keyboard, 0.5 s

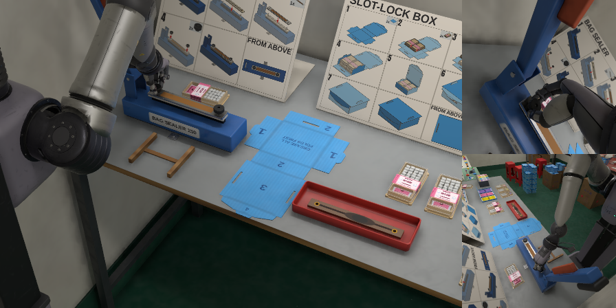R -219 1145 1535, 0 100 0, 26 0 97, 17, tips 11 25 104, 19 54 105, 6 55 105, -8 37 46. Camera 1239, -2 67 75, 100 3 0

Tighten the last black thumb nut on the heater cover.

> a1 w1 e14 x15 thumb 2 1 0 middle 0 -2 -1
